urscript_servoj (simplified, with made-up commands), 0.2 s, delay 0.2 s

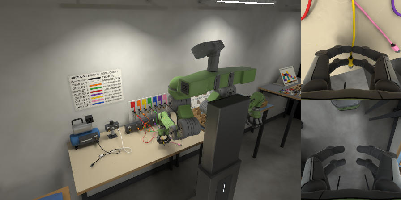R joints 102 -42 88 72 105 165 7, 16 -511 195, 0 0 -100, 100 -8 0, 25, tips 18 -21 131, 18 21 130, -18 21 131, -18 -21 131. L joints -14 -55 92 51 34 -107 115, 367 127 43, 0 0 -100, -39 -92 0, 0, tips 18 8 131, 18 -5 130, -18 -12 130, -18 12 130. Torso joints 823. Base. Camera -710 814 982, 81 -43 -39, -48 -88 -3
right: servoj([1.7746, -0.7326, 1.5403, 1.2556, 1.8283, 2.8802, 0.1302])
right: rq_move(204)
right: set_thumb([0.018, -0.021, 0.131])
right: set_index([0.018, 0.021, 0.130])
right: set_middle([-0.018, 0.021, 0.131])
right: set_ring([-0.018, -0.021, 0.131])
left: servoj([-0.2421, -0.9682, 1.6130, 0.8920, 0.5921, -1.8643, 2.0067])
left: rq_move(255)
left: set_thumb([0.018, 0.008, 0.131])
left: set_index([0.018, -0.005, 0.130])
left: set_middle([-0.018, -0.012, 0.130])
left: set_ring([-0.018, 0.012, 0.130])
set_torso([0.823])
set_base([0.000, 0.000, 0.0000])

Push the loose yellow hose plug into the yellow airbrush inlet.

right: servoj([1.7737, -0.7315, 1.5373, 1.2579, 1.8284, 2.8793, 0.1316])
right: set_ring([-0.018, -0.021, 0.130])
left: servoj([-0.2329, -0.8279, 1.6630, 0.8562, 0.7052, -2.0816, 1.4710])
left: set_thumb([0.018, -0.010, 0.117])
left: set_index([0.018, 0.021, 0.109])
left: set_middle([-0.018, 0.014, 0.112])
left: set_ring([-0.018, -0.013, 0.111])
